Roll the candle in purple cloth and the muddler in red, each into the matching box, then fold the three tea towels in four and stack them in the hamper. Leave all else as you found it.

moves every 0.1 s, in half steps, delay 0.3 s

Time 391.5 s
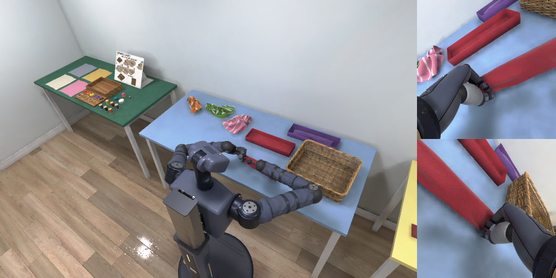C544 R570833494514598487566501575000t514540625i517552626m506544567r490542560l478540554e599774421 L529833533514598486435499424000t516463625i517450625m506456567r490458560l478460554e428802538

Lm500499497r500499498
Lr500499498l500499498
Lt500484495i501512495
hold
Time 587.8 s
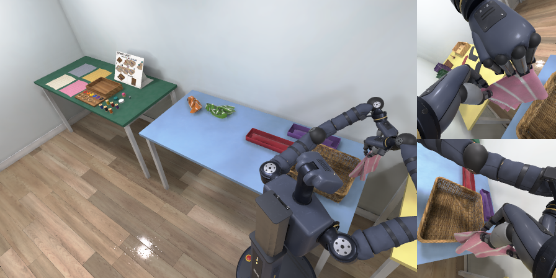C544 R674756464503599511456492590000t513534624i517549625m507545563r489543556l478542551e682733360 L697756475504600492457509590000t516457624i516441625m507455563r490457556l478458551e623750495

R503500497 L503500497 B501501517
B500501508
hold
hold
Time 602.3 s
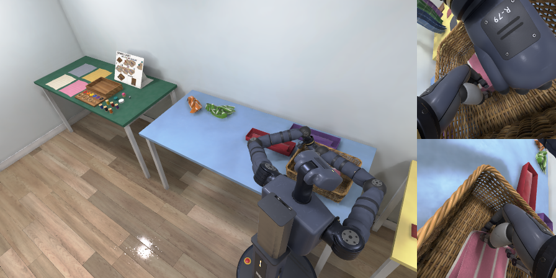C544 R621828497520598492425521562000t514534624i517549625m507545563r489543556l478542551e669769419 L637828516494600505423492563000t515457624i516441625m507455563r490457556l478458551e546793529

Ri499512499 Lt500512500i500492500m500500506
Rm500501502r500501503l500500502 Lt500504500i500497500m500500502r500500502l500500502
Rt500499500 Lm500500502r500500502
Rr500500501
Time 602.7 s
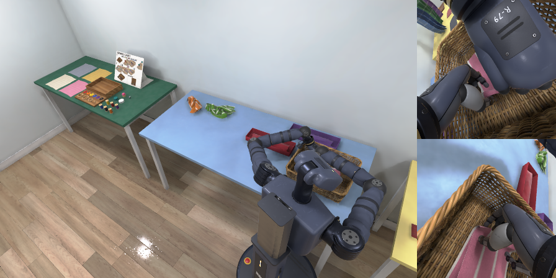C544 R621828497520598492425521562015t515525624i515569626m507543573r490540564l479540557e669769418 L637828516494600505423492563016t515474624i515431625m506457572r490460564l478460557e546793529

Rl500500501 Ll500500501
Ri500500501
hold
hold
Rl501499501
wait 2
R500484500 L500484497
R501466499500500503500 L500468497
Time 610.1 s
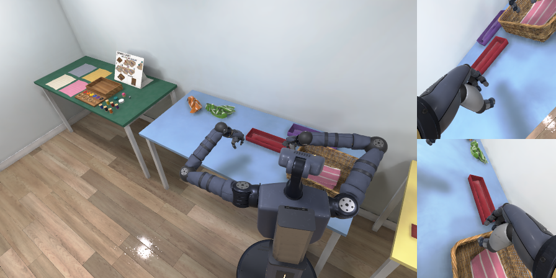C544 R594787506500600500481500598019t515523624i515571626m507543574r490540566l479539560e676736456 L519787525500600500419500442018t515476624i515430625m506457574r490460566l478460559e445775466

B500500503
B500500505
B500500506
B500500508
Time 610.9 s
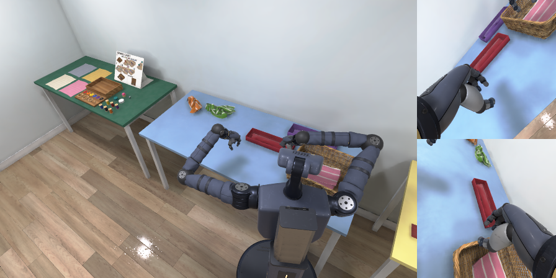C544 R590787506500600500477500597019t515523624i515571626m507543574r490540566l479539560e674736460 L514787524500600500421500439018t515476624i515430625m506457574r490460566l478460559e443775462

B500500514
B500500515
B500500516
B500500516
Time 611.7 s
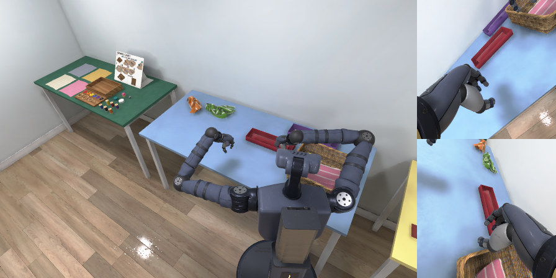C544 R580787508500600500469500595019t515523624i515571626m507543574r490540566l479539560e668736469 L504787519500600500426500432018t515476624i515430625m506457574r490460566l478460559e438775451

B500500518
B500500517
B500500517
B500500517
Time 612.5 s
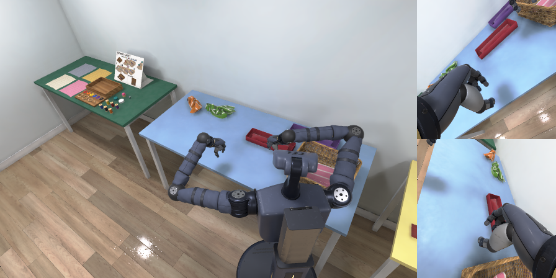C544 R568787509500600500460500591019t515523624i515571626m507543574r490540566l479539560e660736479 L491787512500600500434500425018t515476624i515430625m506457574r490460566l478460559e433775437

B500500514
B500500512
B500500511
B500500509
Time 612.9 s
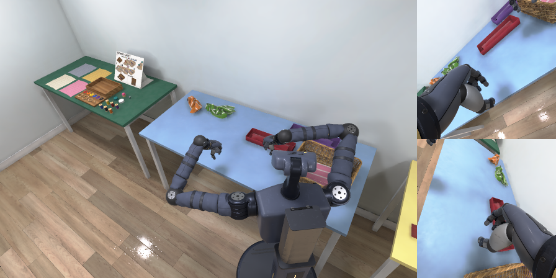C544 R563787509500600500455500589019t515523624i515571626m507543574r490540566l479539560e656736483 L486787508500600500438500422018t515476624i515430625m506457574r490460566l478460559e431775431

B500500508
B500500507
B500500506
B500500504
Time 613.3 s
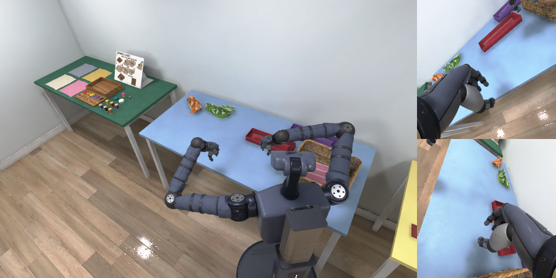C544 R559787509500600500452500588019t515523624i515571626m507543574r490540566l479539560e653736486 L482787505500600500440500420018t515476624i515430625m506457574r490460566l478460559e429775426

hold
hold
hold
hold
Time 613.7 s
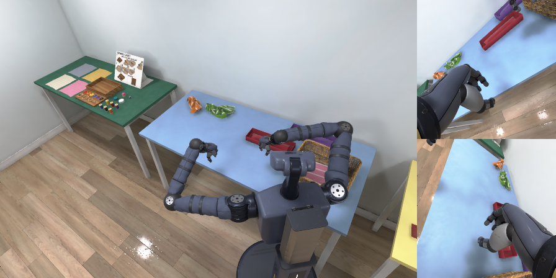C544 R557787508500600500451500587019t515523624i515571626m507543574r490540566l479539560e651736487 L480787504500600500442500419018t515476624i515430625m506457574r490460566l478460559e429775424

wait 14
B498500500
B488500500
B472500500
B459500500
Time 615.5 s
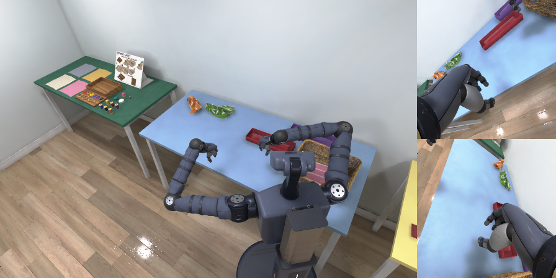C544 R557787508500600500451500587019t515523624i515571626m507543574r490540566l479539560e651736487 L480787504500600500442500419018t515476624i515430625m506457574r490460566l478460559e429775424

B455500500
B459500500
B472500500
hold
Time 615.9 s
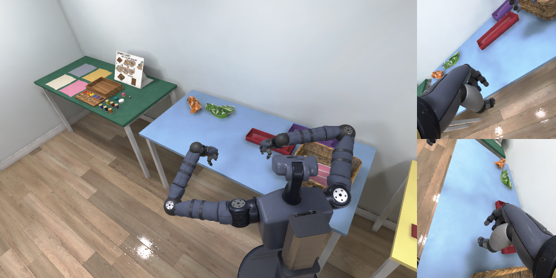C544 R558788499500600500451500587019t515523624i515571626m507543574r490540566l479539560e652736477 L481788494500600500442500419018t515476624i515430625m506457574r490460566l478460559e430775414

hold
hold
hold
hold
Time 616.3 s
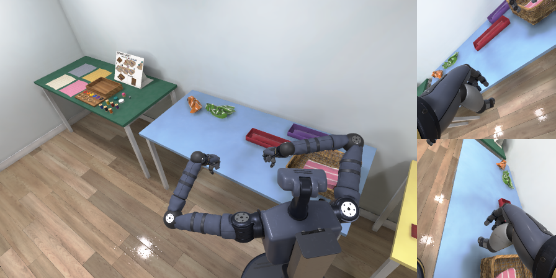C544 R560787485500600501451499587019t515523624i515571626m507543574r490540566l479539560e653736465 L482787480500600501442501419018t515476624i515430625m506457574r490460566l478460559e431775401

B500500501
B500500507
B500500518
B500500530
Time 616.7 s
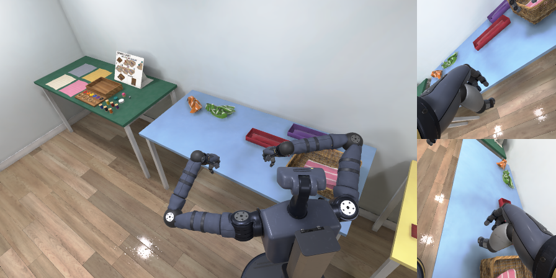C544 R560787486500600500451500587019t515523624i515571626m507543574r490540566l479539560e653736465 L482787481500600500442500419018t515476624i515430625m506457574r490460566l478460559e431775402

L497500497 B500500541
R497500497 L497500497 B500500550
R497500500 B500500559
L499500499 B500500566
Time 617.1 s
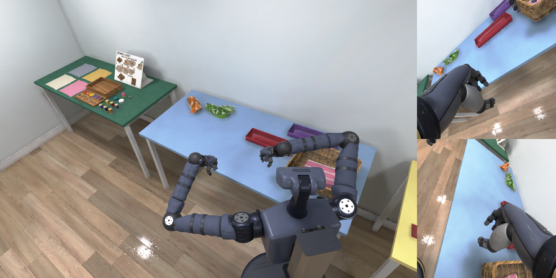C544 R554787486500600500447500585019t515523624i515571626m507543574r490540566l479539560e649736469 L477787477500600500445500416018t515476624i515430625m506457574r490460566l478460559e430775395

R499500499 B500500572
B500500576
B500500579
B500500580
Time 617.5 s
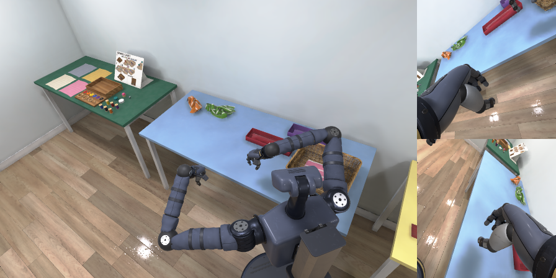C544 R535787482500600500433500574019t515523624i515571626m507543574r490540566l479539560e631736481 L460787460500600500460500408018t515476624i515430625m506457574r490460566l478460559e428775371

L501500499 B500500579
B500500577
B500500573
B500500567
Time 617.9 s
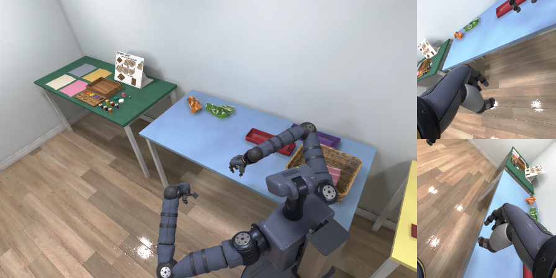C544 R510787470500600500418500557019t515523624i515571626m507543574r490540566l479539560e604736492 L443787432500600500483500401018t515476624i515430625m506457574r490460566l478460559e432775338

B500500560
B500500552
B500500543
L500498503 B500500532
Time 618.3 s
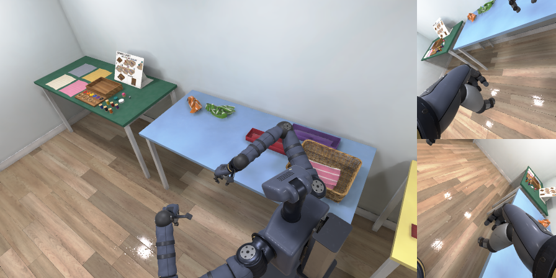C544 R490787455500600500407500538019t515523624i515571626m507543574r490540566l479539560e576736497 L433787403500600500505500400018t515476624i515430625m506457574r490460566l478460559e443775309

R503500503 B500500521
B500500509
L501500504 B502500502
B506500499
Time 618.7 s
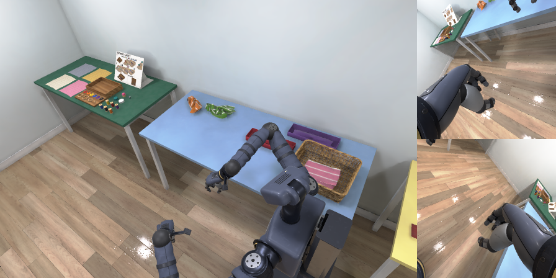C544 R479787444500600500403500525019t515523624i515571626m507543574r490540566l479539560e559736497 L430787384500600500518500402018t515476624i515430625m506457574r490460566l478460559e452775293

R499500501 B512500499
B517500500
B522500500
B528500500
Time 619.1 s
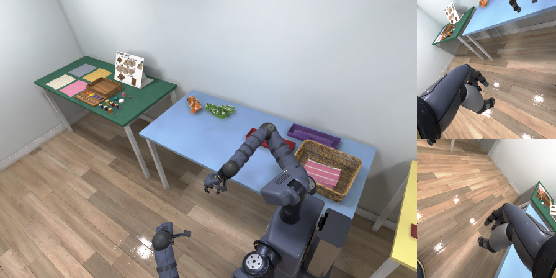C544 R478787443500600500403500523019t515523624i515571626m507543574r490540566l479539560e557736497 L429787383500600500520500402018t515476624i515430625m506457574r490460566l478460559e452775292

B533500500
B537500500
B542500500
B547500501
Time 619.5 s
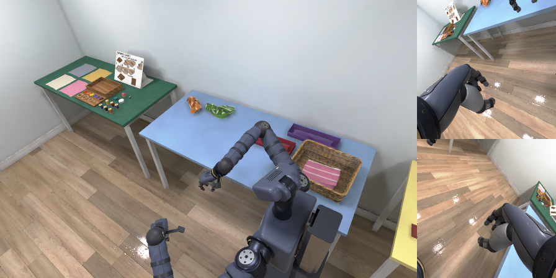C544 R470787448500600500403500523019t515523624i515571626m507543574r490540566l479539560e549736503 L421787389500600500520500402018t515476624i515430625m506457574r490460566l478460559e445775297

B551500501
B554500500
B558500500
B562500501
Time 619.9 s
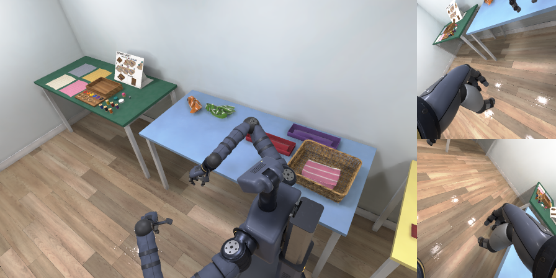C544 R456787459500600500403500523019t515523624i515571626m507543574r490540566l479539560e535736514 L407787399500600500520500402018t515476624i515430625m506457574r490460566l478460559e431775308

B565500501
B567500501
B569500500
B571500500
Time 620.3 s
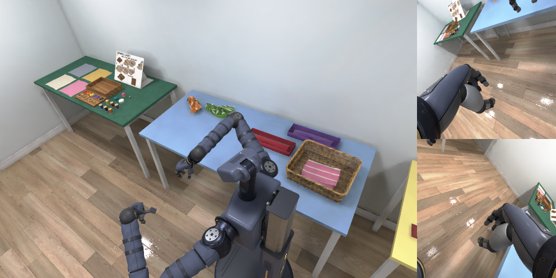C544 R436787474500600500403500523019t515523624i515571626m507543574r490540566l479539560e515736528 L387787414500600500520500402018t515476624i515430625m506457574r490460566l478460559e411775322

B573500501
B574500501
B575500501
B575500500
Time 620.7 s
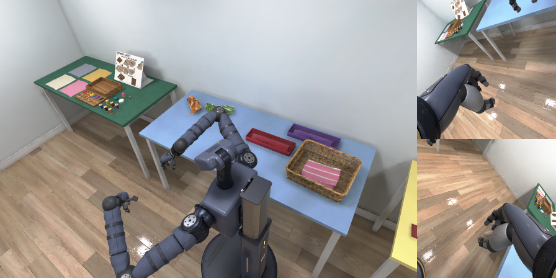C544 R412787491500600500403500523019t515523624i515571626m507543574r490540566l479539560e491736546 L363787431500600500520500402018t515476624i515430625m506457574r490460566l478460559e387775340

B576500501
B575500501
B574500501
B573500500
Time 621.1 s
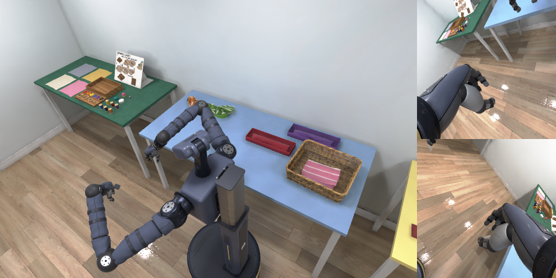C544 R386787510500600500403500523019t515523624i515571626m507543574r490540566l479539560e465736565 L337787450500600500520500402018t515476624i515430625m506457574r490460566l478460559e361775359

B572500500
B570500500
B567500501
B565500501
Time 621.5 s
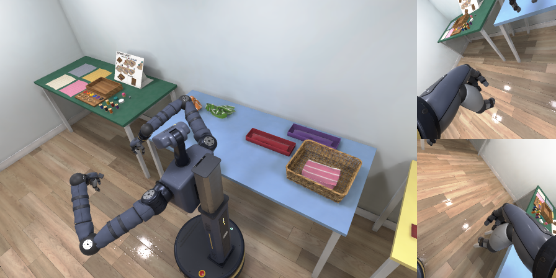C544 R360787529500600500403500523019t515523624i515571626m507543574r490540566l479539560e438736584 L311787469500600500520500402018t515476624i515430625m506457574r490460566l478460559e335775377

B562500501
B558500500
B555500500
B551500500
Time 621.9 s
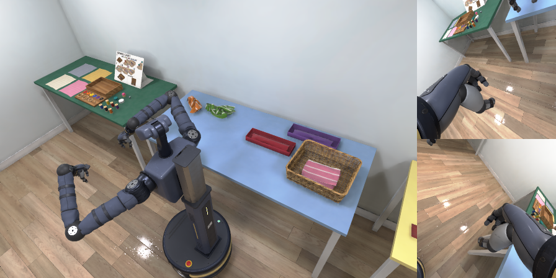C544 R336787546500600500403500522019t515523624i515571626m507543574r490540566l479539560e415736601 L287787486500600500521500402018t515476624i515430625m506457574r490460566l478460559e312775394

B547500501
B543500501
B538500500
B533500500
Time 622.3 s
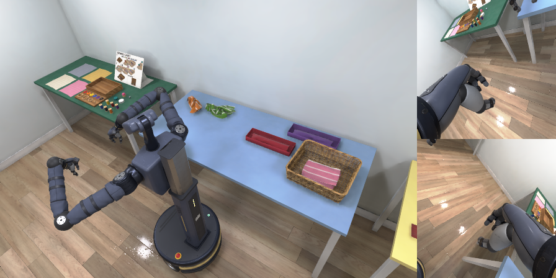C544 R316787560500600500403500522019t515523624i515571626m507543574r490540566l479539560e395736615 L268787500500600500521500402018t515476624i515430625m506457574r490460566l478460559e292775409

B528500500
B523500500
B518500500
B513500500
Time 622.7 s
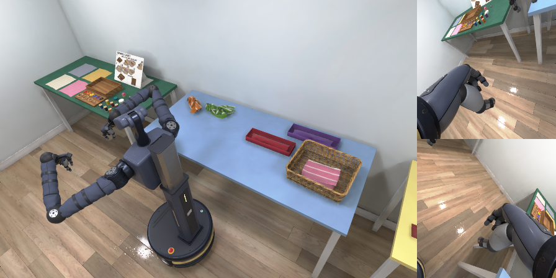C544 R302787570500600500402500522019t515523624i515571626m507543574r490540566l479539560e381736625 L254788510500600500521500402018t515476624i515430625m506457574r490460566l478460559e279775418

B507500500
hold
B500500495
B500500488
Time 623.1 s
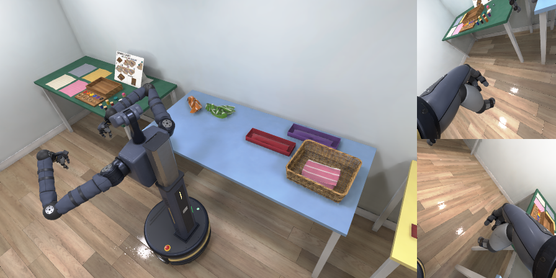C544 R296787575500600500402500522019t515523624i515571626m507543574r490540566l479539560e375736630 L247788514500600500521500402018t515476624i515430625m506457574r490460566l478460559e272775423

B501500480
B502500474
R501500504 L500500503 B502500467
B502500460
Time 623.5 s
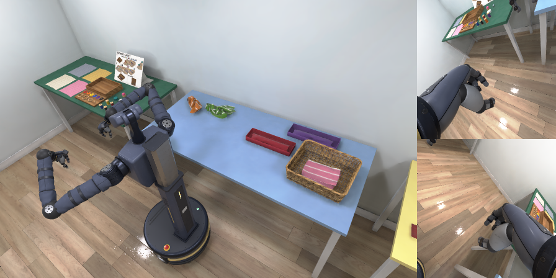C544 R297787576500600500403500524019t515523624i515571626m507543574r490540566l479539560e376736630 L247787516500600500519501402018t515476624i515430625m506457574r490460566l478460559e271775425

B502500454
B503500449
L501500501 B503500444
B503500438
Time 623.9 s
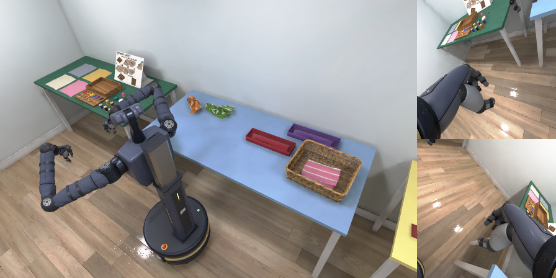C544 R303787585500600500405500533019t515523624i515571626m507543574r490540566l479539560e388737631 L248787530500600500510500401018t515476624i515430625m506457574r490460566l478460559e263775437

L501500501 B504500433
R503500500 B504500429
B504500426
L501500501 B504500423
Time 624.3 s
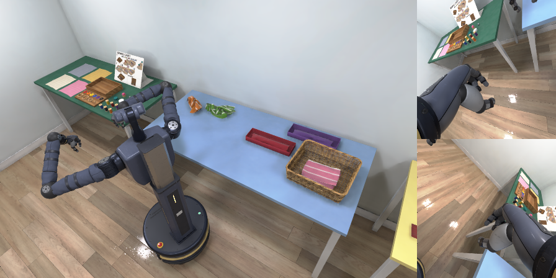C544 R317787599500600500412500548019t515523624i515571626m507543574r490540566l479539560e408737630 L253787554500600500493500400018t515476624i515430625m506457574r490460566l478460559e252775459

B505500420
B505500417
B505500415
B505500414
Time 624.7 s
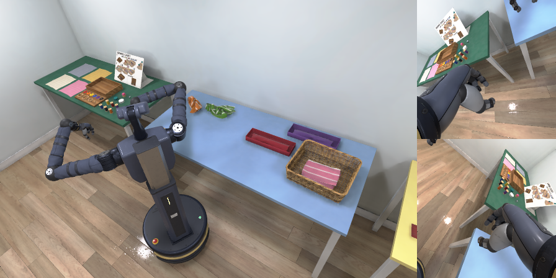C544 R338787613500600500425500566019t515523624i515571626m507543574r490540566l479539560e433737624 L266788583500600500472500404018t515476624i515430625m506457574r490460566l478460559e244775492

L501498499 B505500414
B505500415
B505500415
B505500416
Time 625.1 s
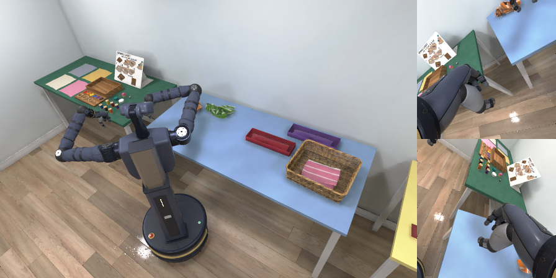C544 R365787624500600500444500583019t515523624i515571626m507543574r490540566l479539560e460737610 L288788613500600500449500414018t515476624i515430625m506457574r490460566l478460559e244775529

B504500418
B504500421
B505500424
B505500428
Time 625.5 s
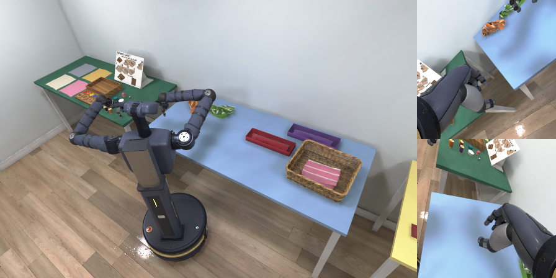C544 R394787627500600500466500594019t515523624i515571626m507543574r490540566l479539560e483737590 L317787635500600500429500430018t515476624i515430625m506457574r490460566l478460559e253775566

B504500431
B503500436
B503500441
B503500447
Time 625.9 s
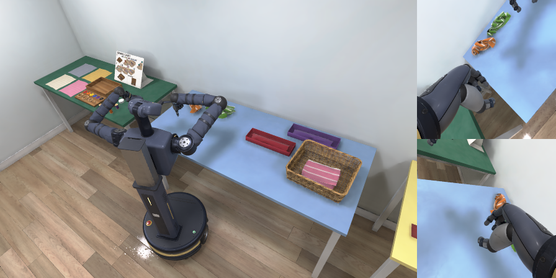C544 R420787623500600500488500599019t515523624i515571626m507543574r490540566l479539560e498737567 L347787649500600500415500448018t515476624i515430625m506457574r490460566l478460559e269775596

L497500500 B503500453
B503500460
B503500466
B502500472
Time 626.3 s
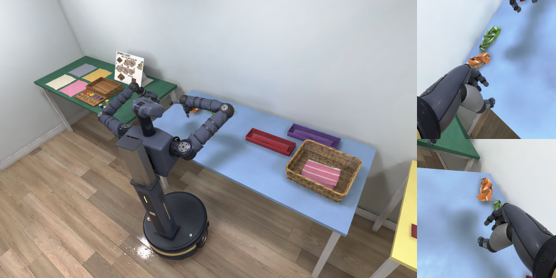C544 R440787616500600500506500600019t515523624i515571626m507543574r490540566l479539560e506737547 L373787655500600500407500464018t515476624i515430625m506457574r490460566l478460559e286775616

B501500478
R497498500 B501500486
L496500499 B501500493
hold
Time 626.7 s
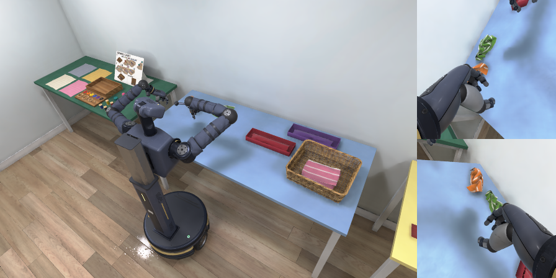C544 R451787611500600500517500599019t515523624i515571626m507543574r490540566l479539560e510737535 L388787656500600500403500474018t515476624i515430625m506457574r490460566l478460559e298775627

R499500501
hold
hold
R501500501 L503500503
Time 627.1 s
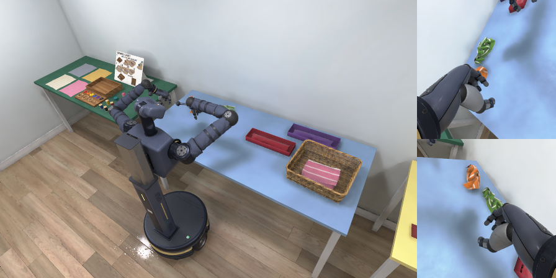C544 R453787609500600500520500598019t515523624i515571626m507543574r490540566l479539560e510737532 L392787656500600500403500477018t515476624i515430625m506457574r490460566l478460559e301775629

R513500510500502500500 L512500514
R524500518501504499500 L523500528500498500500
R536502526503506500500 L532502539
R542504529503508500500 L539502543500496500500
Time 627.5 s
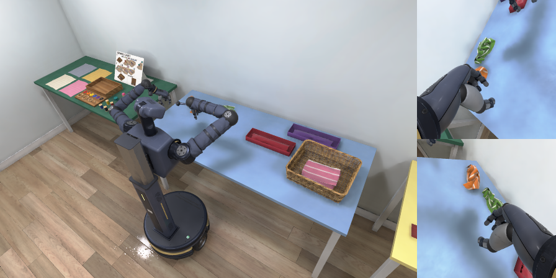C544 R453787610500600500520500598019t515523624i515571626m507543574r490540566l479539560e510737532 L392787657500600500403500477018t515476624i515430625m506457574r490460566l478460559e301775629

R547504532503510500500 L543504547
R550504534503510500500 L546504550500496500500
R555506539501510499500e503510503 L552506553501496501500
R556508540501510499500e501508504 L555508553501496501500
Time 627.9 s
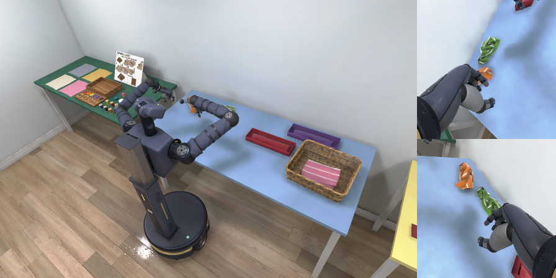C544 R461788615501600501525498597019t515523624i515571626m507543574r490540566l479539560e511739532 L399788665500600500403500475018t515476624i515430625m506457574r490460566l478460559e309777634

R557510541504510499500e501510504 L559508551501496499500
R560510541504510499500e502512507 L559510551501494499500
R562510543504510499500e500512508 L560510550501494499500
R562512543504510499500 L562512548499492499500
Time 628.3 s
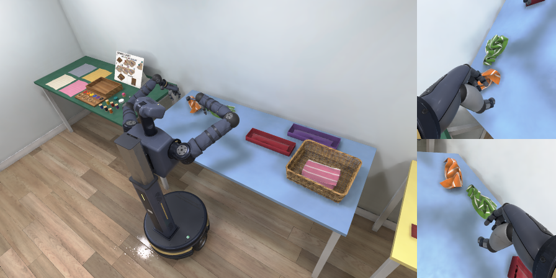C544 R473789624501600503532497595019t515523624i515571626m507543574r490540566l479539560e512741532 L410789676500600499404499472018t515476624i515430625m506457574r490460566l478460559e323778640

R559518543504508499500 L560514544497490497500
R559520543504508499500 L560516541497488497500
R556522540 L559518537497486497500
R553522537501506499500 L556520534497486497500
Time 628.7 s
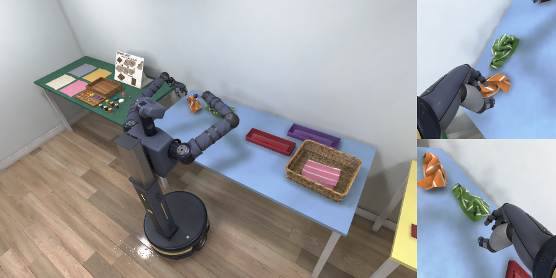C544 R486792633502600505539495592019t515523624i515571626m507543574r490540566l479539560e512744534 L424792687500600498405500467018t515476624i515430625m506457574r490460566l478460559e338778644

R549522536501506499500 L552520530497488497500
R544522532504506499500e493514519 L549520524497490497500
R540520527e495510514 L543518522497492497500
R532516522501504499500 L534514516497494497500
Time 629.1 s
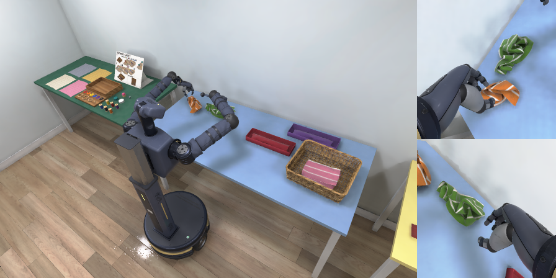C544 R498797641503600506543493590019t515523624i515571626m507543574r490540566l479539560e511749538 L436796694502600495409500459018t515476624i515430625m506457574r490460566l478460559e352777644

R517510514501502499500 L519508510499496499500
hold
L500498500
hold
